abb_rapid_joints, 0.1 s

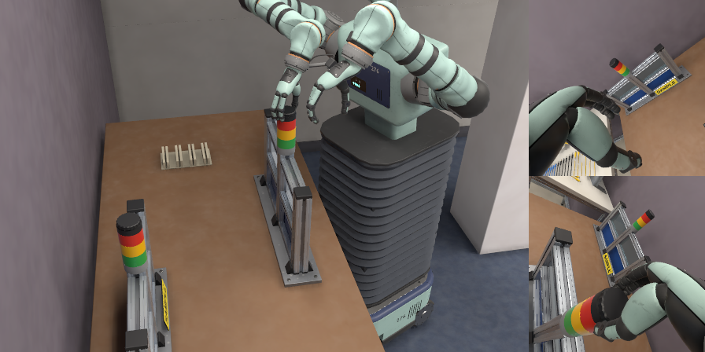R joints 127 38 -83 103 110 -89 107, 459 66 378, -1 0 -100, 97 26 -1, 42, tips 12 11 105, 18 65 105, 3 65 105. L joints 109 76 -53 77 125 -115 56, 557 332 533, 1 6 -100, -99 14 0, 59, tips 10 -4 104, 18 -76 105, 4 -75 105. Torso joints 221. Base. Camera 1294 1134 1142, -47 -66 -58, -81 58 0
T_ROB_R: MoveAbsJ [126.6,38.3,-82.8,102.6,110.2,-89.1,107.1], vmax, fine, tool0;
T_ROB_R: g_MoveTo 41.8;
T_ROB_R: Set_thumb [11.5,10.7,104.5];
T_ROB_R: Set_index [17.8,64.9,105.1];
T_ROB_R: Set_middle [3.3,65.2,105.4];
T_ROB_L: MoveAbsJ [108.7,76.3,-53.4,77.4,125.3,-115.4,56.5], vmax, fine, tool0;
T_ROB_L: g_MoveTo 59.2;
T_ROB_L: Set_thumb [9.8,-3.7,103.9];
T_ROB_L: Set_index [17.7,-75.6,105.1];
T_ROB_L: Set_middle [4.0,-75.5,104.8];
Set_torso [220.7];
Set_base [0.0,0.0,0.0];

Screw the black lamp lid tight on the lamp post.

T_ROB_R: MoveAbsJ [136.8,31.4,-92.9,96.7,121.8,-97.4,131.7], vmax, fine, tool0;
T_ROB_R: g_MoveTo 27.2;
T_ROB_R: Set_thumb [14.2,33.2,100.0];
T_ROB_R: Set_index [17.0,50.4,102.1];
T_ROB_R: Set_middle [3.7,57.2,103.8];
T_ROB_L: MoveAbsJ [108.7,76.3,-53.4,77.4,125.3,-115.5,56.6], vmax, fine, tool0;
T_ROB_L: g_MoveTo 59.0;
T_ROB_L: Set_thumb [10.0,-3.2,103.9];
T_ROB_L: Set_index [17.5,-75.1,105.6];
T_ROB_L: Set_middle [3.9,-75.0,104.9];
